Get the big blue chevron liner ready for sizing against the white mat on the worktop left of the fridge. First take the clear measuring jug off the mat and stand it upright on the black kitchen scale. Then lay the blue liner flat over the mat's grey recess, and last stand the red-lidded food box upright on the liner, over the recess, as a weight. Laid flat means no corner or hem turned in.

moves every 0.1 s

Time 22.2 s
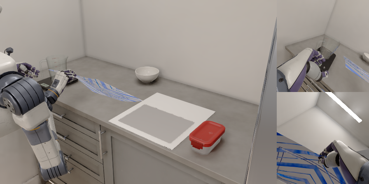C526 R416634583557515580509401512000t516536626i524547625m508550627r490541557l478541552e417681469 L356647618581557516519500402034t515478624i521429626m504428625r487428622l472427609e253581568

R517453521505500496500r499501499e533482539
R518452520506500496500r499501499e529480536
R519451518505499497500e533477535
R519449515503499498500e528477532
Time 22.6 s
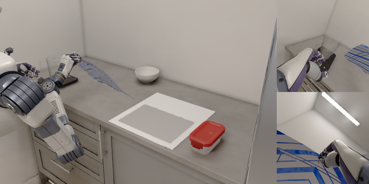C526 R423614591558507581504400506000t516536626i524547625m508550627r490542556l478542551e429673484 L356647618581557516519500402034t515478624i521429626m504428625r487428622l472427609e253581568

R518449512502499499500r500501500e522477529
R516452510502498499500e523475526
R514458508e525474522
R511468506501499499500
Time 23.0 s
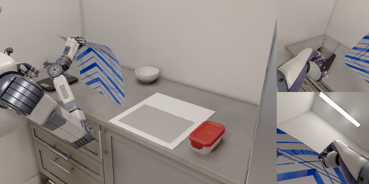C526 R430595596556504583502400504000t516536626i524548625m508549627r490543556l478542551e439663495 L356647618581557516519500402034t515478624i521429626m504428625r487428622l472427609e253581568

R508479504 L500500500
R503489502
R501496501501500499500
hold
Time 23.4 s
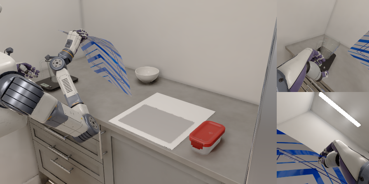C526 R432589597556504583502400503000t516536626i524547625m508549627r490543556l478542551e441660498 L356647618581557516519500402034t515478624i521429626m504428625r487428622l472427609e253581568

hold
hold
hold
hold
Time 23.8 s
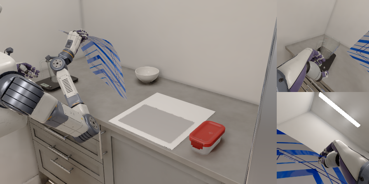C526 R432589597556503583502400503000t516536626i524547625m508549627r490543556l478542551e442660498 L356647618581557516519500402034t515478624i521429626m504428625r487428622l472427609e253581568

hold
hold
hold
hold
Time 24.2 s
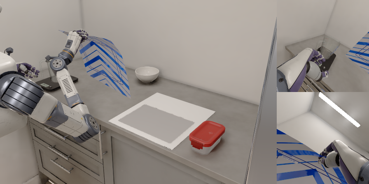C526 R432589597556503583502400503000t516536626i524547625m508549627r490543556l478542551e442660498 L356647618581557516519500402034t515478624i521429626m504428625r487428622l472427609e253581568

hold
hold
hold
hold
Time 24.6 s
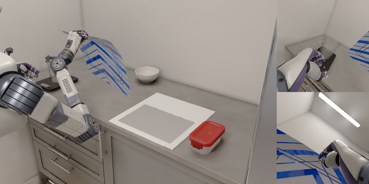C526 R432589597556503583502400503000t516536626i524547625m508549627r490543556l478542551e442660497 L356647618581557516519500402034t515478624i521429626m504428625r487428622l472427609e253581568

hold
hold
hold
hold
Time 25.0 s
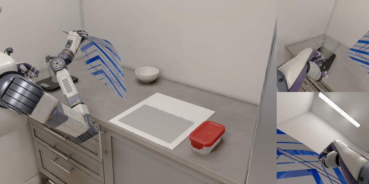C526 R432589597556503583502400503000t516536626i524548625m508549627r490543556l478542551e442660497 L356647618581557516519500402034t515478624i521429626m504428625r487428622l472427609e253581568

hold
hold
hold
hold
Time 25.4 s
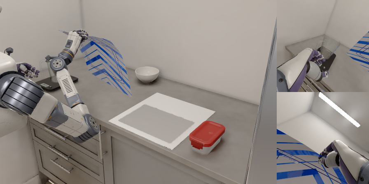C526 R432589597556503583502400503000t516536626i524547625m508549627r490543556l478542551e442660497 L356647618581557516519500402034t515478624i521429626m504428625r487428622l472427609e253581568

hold
hold
hold
hold
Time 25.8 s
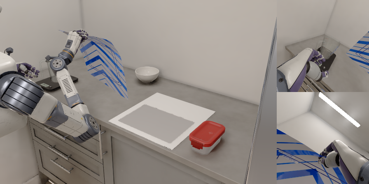C526 R432589597556503583502400503000t516536626i524548625m508549627r490543556l478542551e442660497 L356647618581557516519500402034t515478624i521429626m504428625r487428622l472427609e253581568

hold
hold
hold
hold
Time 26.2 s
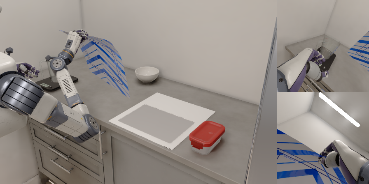C526 R432589597556503583502400503000t516536626i524547625m508549627r490543556l478542551e442660497 L356647618581557516519500402034t515478624i521429626m504428625r487428622l472427609e253581568

hold
hold
hold
hold
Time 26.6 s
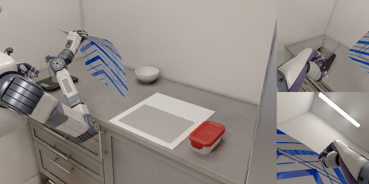C526 R432589597556503583502400503000t516536626i524548625m508549627r490543556l478542551e442660497 L356647618581557516519500402034t515478624i521429626m504428625r487428622l472427609e253581568

hold
hold
hold
hold
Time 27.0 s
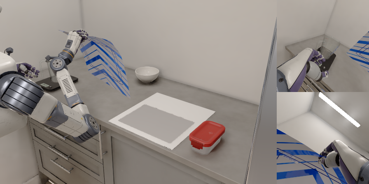C526 R432589597556503583502400503000t516536626i524547625m508549627r490543556l478542551e442660497 L356647618581557516519500402034t515478624i521429626m504428625r487428622l472427609e253581568

hold
hold
hold
hold
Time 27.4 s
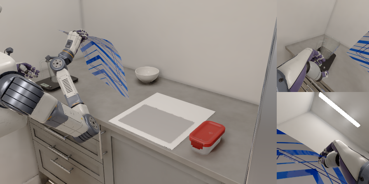C526 R432589597556503583502400503000t516536626i524547625m508549627r490543556l478542551e442660497 L356647618581557516519500402034t515478624i521429626m504428625r487428622l472427609e253581568

hold
hold
hold
hold
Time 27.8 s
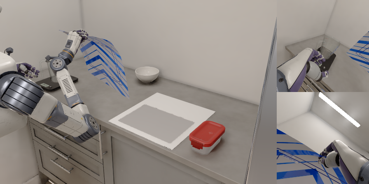C526 R432589597556503583502400503000t516536626i524547625m508549627r490543556l478542551e442660497 L356647618581557516519500402034t515478624i521429626m504428625r487428622l472427609e253581568

hold
hold
hold
hold
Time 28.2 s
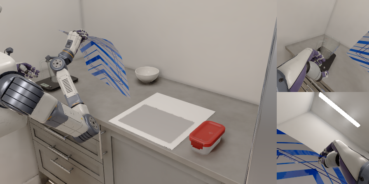C526 R432589597556503583502400503000t516536626i524547625m508549627r490543556l478542551e442660497 L356647618581557516519500402034t515478624i521429626m504428625r487428622l472427609e253581568

hold
hold
hold
hold
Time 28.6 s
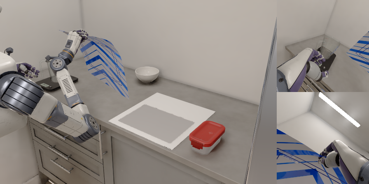C526 R432589597556503583502400503000t516536626i524547625m508549627r490543556l478542551e442660497 L356647618581557516519500402034t515478624i521429626m504428625r487428622l472427609e253581568

hold
hold
hold
hold
